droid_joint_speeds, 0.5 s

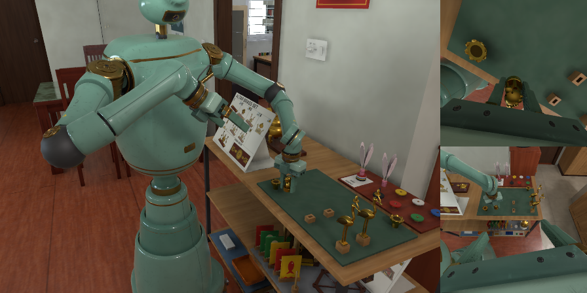R joints 68 54 -49 135 -125 82 -22, 410 -107 416, 38 62 -69, 92 -35 20, 110. L joints 60 39 -83 90 89 -89 -20, 449 212 73, -1 -1 -100, 99 -15 -1, 33. Torso joints 395. Base. Camera 882 -779 720, -55 73 -41, 80 60 -1

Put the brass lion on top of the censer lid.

[0.00, 0.00, 0.00, 0.00, 0.00, 0.00, 0.00, 0.00, 0.04, 0.29, 0.03, 0.23, 0.11, -0.05, 0.51, 1.00, 0.000, 0.000, 0.000, 0.000]
